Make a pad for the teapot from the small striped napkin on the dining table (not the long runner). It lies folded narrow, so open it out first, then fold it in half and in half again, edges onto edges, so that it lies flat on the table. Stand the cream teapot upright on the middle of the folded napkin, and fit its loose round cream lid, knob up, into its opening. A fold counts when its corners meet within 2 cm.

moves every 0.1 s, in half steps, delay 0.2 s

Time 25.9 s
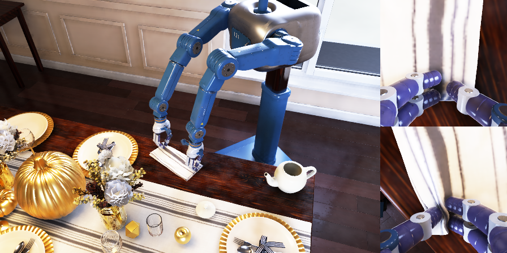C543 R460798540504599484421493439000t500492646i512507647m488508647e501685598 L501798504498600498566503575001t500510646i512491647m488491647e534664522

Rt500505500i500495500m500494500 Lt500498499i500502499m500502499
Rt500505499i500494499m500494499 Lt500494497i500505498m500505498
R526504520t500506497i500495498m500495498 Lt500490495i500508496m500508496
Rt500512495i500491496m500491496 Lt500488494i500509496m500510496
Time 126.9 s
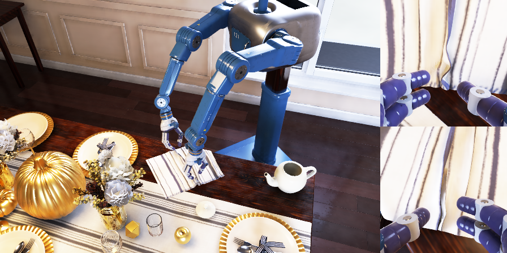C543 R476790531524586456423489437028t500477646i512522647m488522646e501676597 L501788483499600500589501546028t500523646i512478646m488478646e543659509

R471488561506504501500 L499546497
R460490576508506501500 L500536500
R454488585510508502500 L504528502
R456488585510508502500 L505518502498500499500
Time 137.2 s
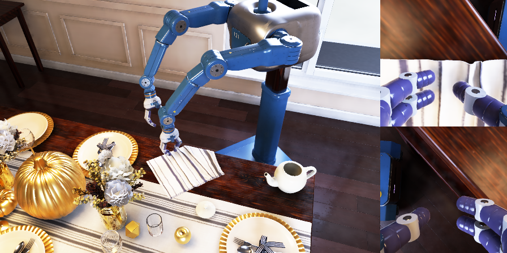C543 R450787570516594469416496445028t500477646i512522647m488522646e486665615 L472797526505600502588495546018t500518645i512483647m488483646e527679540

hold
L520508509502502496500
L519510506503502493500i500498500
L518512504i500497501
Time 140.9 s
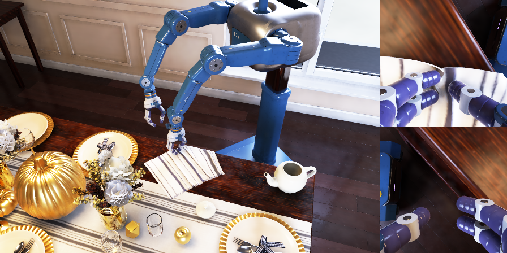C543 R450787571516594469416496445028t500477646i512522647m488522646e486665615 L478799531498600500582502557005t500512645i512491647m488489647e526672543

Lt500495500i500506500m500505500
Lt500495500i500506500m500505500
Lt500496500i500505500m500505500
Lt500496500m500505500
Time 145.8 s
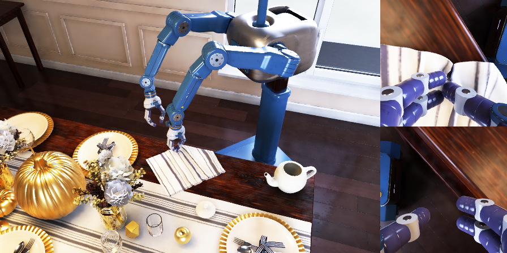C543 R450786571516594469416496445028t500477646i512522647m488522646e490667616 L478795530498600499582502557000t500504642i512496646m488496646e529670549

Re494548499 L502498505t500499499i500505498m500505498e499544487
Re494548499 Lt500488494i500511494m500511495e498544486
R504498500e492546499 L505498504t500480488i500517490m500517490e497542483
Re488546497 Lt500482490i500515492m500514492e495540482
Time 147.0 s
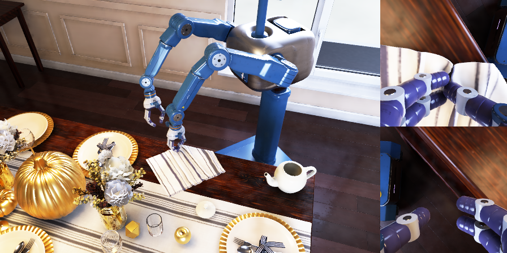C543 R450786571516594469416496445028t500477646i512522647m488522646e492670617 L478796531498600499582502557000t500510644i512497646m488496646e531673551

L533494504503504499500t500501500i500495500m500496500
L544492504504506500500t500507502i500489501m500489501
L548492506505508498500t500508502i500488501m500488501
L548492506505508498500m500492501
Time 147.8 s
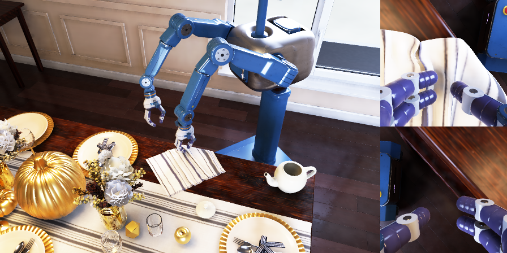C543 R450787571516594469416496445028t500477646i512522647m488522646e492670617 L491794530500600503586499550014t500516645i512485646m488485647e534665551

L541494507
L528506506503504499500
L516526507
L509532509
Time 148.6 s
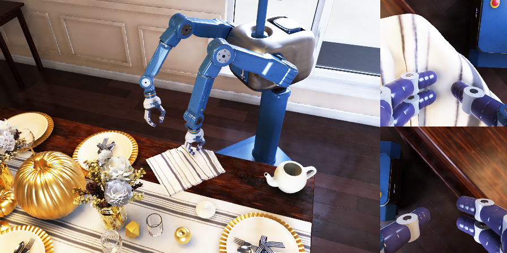C543 R450787570516594469416496445028t500477646i512522647m488522646e492670617 L500799530501600506589496546014t500516645i512485646m488486646e534667548

L479500493500500500500
R504500500 L469500486498500499500m500497501
L463500484m500496502
L463498484498500499500i500499501
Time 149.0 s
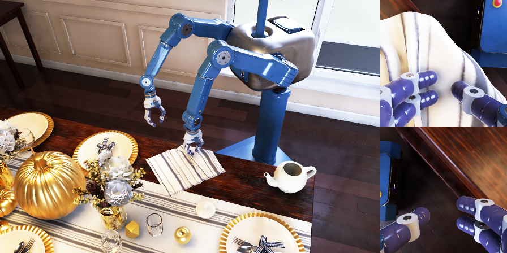C543 R450786571516594469416496445028t500477646i512522647m488522646e492670617 L497799529502600506589496546013t500516645i512486646m488487645e533669546

L463498484m500495502
L462500483497500501500m500495502
L462500483
L463500486498500499500
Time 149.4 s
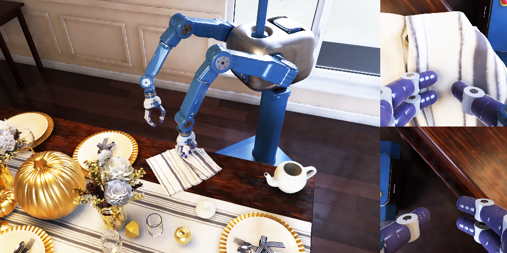C543 R450787571516594469416496445028t500477646i512522647m488522646e492670617 L487799524502600504589496546013t500516645i512486646m488486646e532673542

L462500483m500495502
L463500484498500499500i500498500
L463500484
L473500488498502499500m500495502
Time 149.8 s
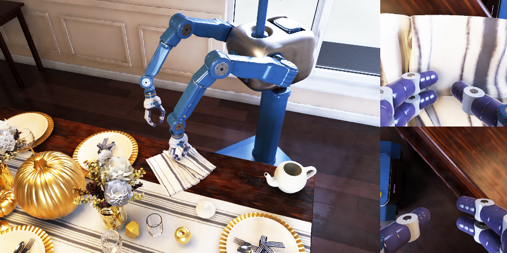C543 R450787571516594469416496445028t500477646i512522647m488522646e492670617 L479799520503600503588496546014t500516645i512486646m488486646e531678539

hold
hold
Li500499501
hold
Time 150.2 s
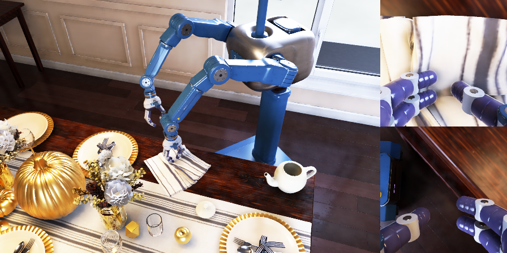C543 R450787571516594469416496445028t500477646i512522647m488522646e492670617 L475799518504600502589496546015t500516645i512485646m488485647e530681538

Li500500501m500495501
R496496509502500501500 L492500503
R483492523505500504500 L476500500
R475490533508500506500 L463500499i500499500
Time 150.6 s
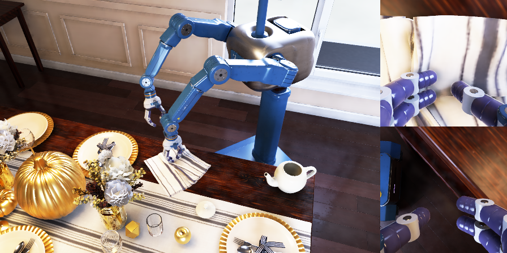C543 R449786572515594470416496445028t500477646i512522647m488522646e492670617 L473799517503600502589496546015t500516645i512486647m488484647e530682538

R471490535511500505500 L457500498m500497501
R474490534509500504500 L462504501501500498500
R478492530507500503500 L477510503502500496500
R485494520507500503500 L491502505502500496500
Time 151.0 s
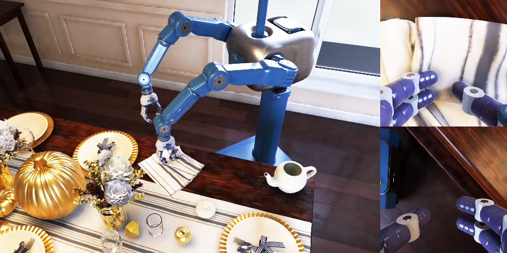C543 R443785578512596476416497445028t500477646i512522647m488522646e490669621 L465799516504600502589495546014t500516645i512486646m488484646e529692537

L510490507i500498501m500497502
R503498503 L520476513501500498500m500499500
L523462523501500503500i500499500m500503499
R505496502 L525462533501502503500i500501500
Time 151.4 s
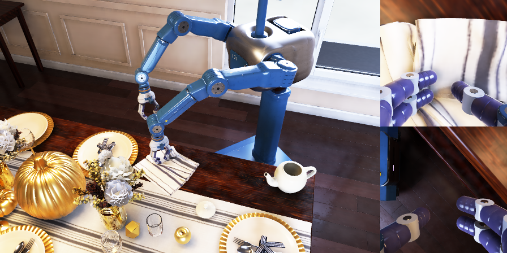C543 R441784581511597479416498445028t500477646i512522647m488522646e489669622 L460795516503600501589497546016t500516645i512484647m488482648e528694537

L527470543502502501500
L531486549503500499500i500501500
L534496552504500500500
L527498549506500501500
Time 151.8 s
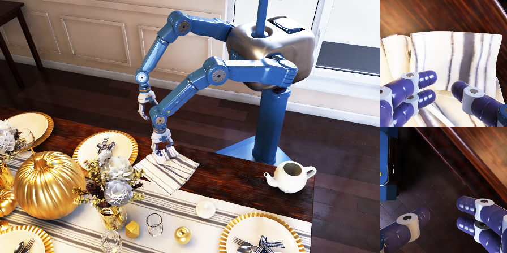C543 R441784581511597479416498445028t500477646i512522647m488522646e489669622 L464790524502600502589497546015t500516645i512485647m488484647e529682543

L521496542
L516496529504500500500
hold
hold
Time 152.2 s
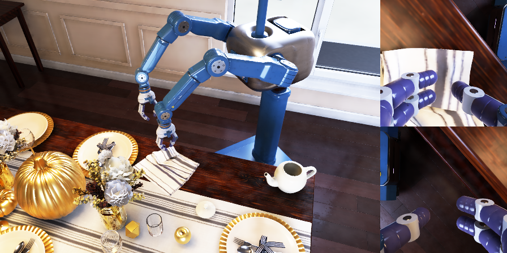C543 R441784581511597479416498445028t500477646i512522647m488522646e489669622 L467790531501600504589497546015t500516645i512485647m488484647e530677548

L503500503
L493514501501502498500
L485530500
L489538500
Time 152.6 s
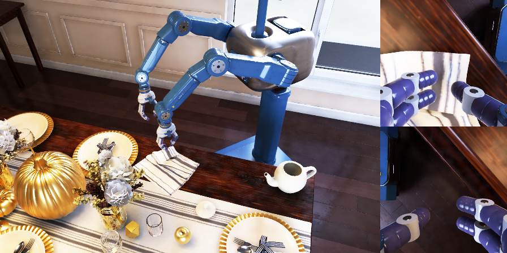C543 R441784581511597479416498445028t500477646i512522647m488522646e489669622 L466791531502600505589496546015t500516645i512485647m488484647e529680547

L499534502
L505522504499500502500
L507512505
L503502508
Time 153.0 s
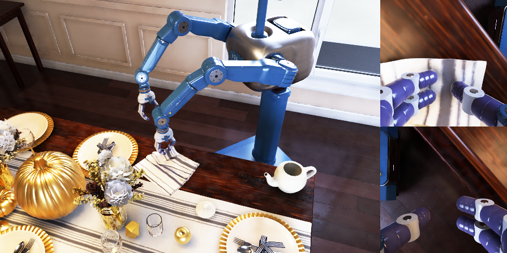C543 R441784581511597479416498445028t500477646i512522647m488522646e489669622 L464798530503600505589495546015t500516645i512485647m488484647e527688545

L500500511
L494500515
L489500519i500499500
L487500525504502502500
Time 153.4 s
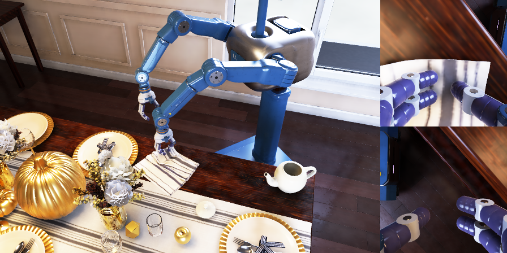C543 R441784581511597479416498445028t500477646i512522647m488522646e489669622 L462799531503600504589496546013t500516645i512486646m488486646e527689545

L488502527504500500500m500498501
L492504527505500498500
L497504527
L499506528505500498500m500496502
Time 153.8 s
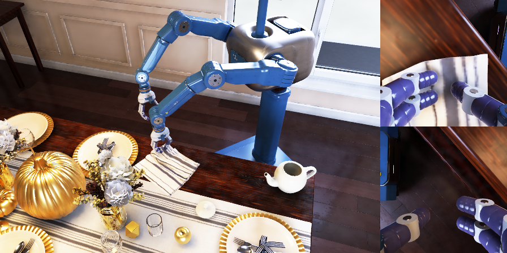C543 R441784581511597479416498445028t500477646i512522647m488522646e489669622 L458799535502600506589495546013t500516645i512485646m488487646e526695546

L502506529
L513496521
L523484512m500495502
R505498498 L532466497500502500500m500498500
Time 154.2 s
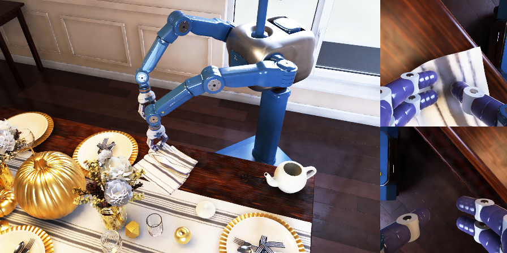C543 R441784581511597479416498445028t500477646i512522647m488522646e489669622 L453798538502600508589495546015t500516645i512485647m488484647e526700547

R509496495 L543454482497502503500m500501499
R514498484 L559456471495496502500
R521500468501500503500 L574466465495490498500
R529506443505500504500 L584480458496480498500m500501500
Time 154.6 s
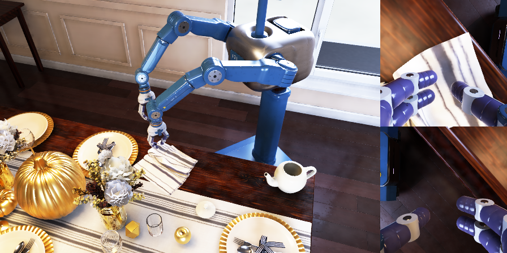C543 R441784579511597479416498445028t500477646i512522647m488522646e490669621 L458790534499600505588498547015t500516645i512485647m488484647e528684548

R538508423507502503500 L587490451496472498500
R543510412507502503500 L593498447496468498500
R543508412507500503500 L595498448496468498500
R544510415506500501500 L588500454496470498500
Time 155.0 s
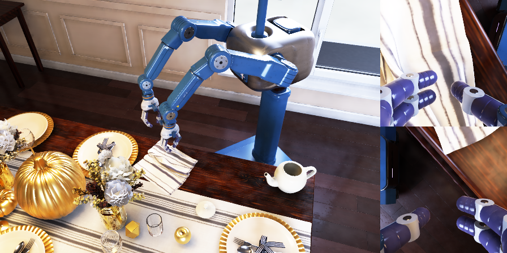C543 R448786565508598484416499446028t500477646i512522647m488522646e497673609 L476788523499600502578499563015t500516645i512485647m488485647e533670545

R542510420504500500500 L572504460498474499500
R534512432503500497500 L550508472498478499500
R526510450 L530506481498484499500
R518504475499500497500 L517502492
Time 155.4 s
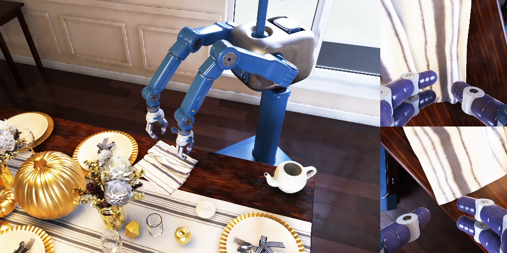C543 R455789547508599490416502446028t500477646i512522647m488522646e503682599 L491789513499600500564500577015t500516645i512485647m488485647e538663537

L506500501
hold
hold
hold
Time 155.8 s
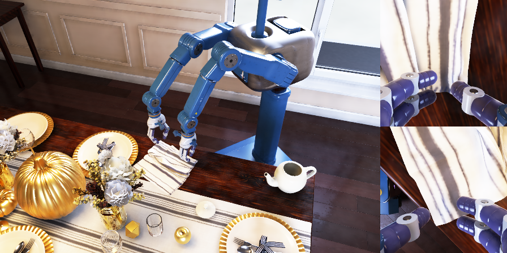C543 R456790544509599490416503446028t500477646i512522647m488522646e503685597 L493790512500600500561500579015t500516645i512485647m488485647e539663535

R508502501497492501500 L505502502t500506500i500494500m500494500
R506506501497484501500 L507506503500498500500
R507506503499482502500 L508510501i500494500
R507506503498482504500 L508512501499498502500i500497500
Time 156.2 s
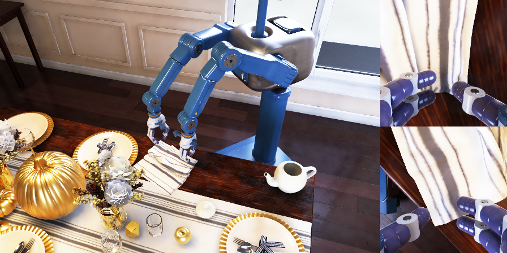C543 R456791543509599490419502442028t500477646i512522647m488522646e503686597 L494790512500600500561500580022t500520645i512481647m488481647e538664535

R506510501498476505500 L511514500499498502500
R506514501498470505500 L513518501
R505516502498470505500 L513522501500498500500
R505518502498474505500 L511524500499496502500
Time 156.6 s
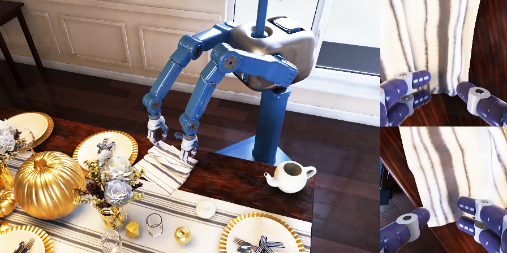C543 R455794543507599491430499429028t500477646i512522647m488522646e502688597 L495794511499600499560501580027t500522645i512479647m488479647e538666534

R507520503498484504500 L506522501
R510518502 L505520502
R510508502 L503510503
hold
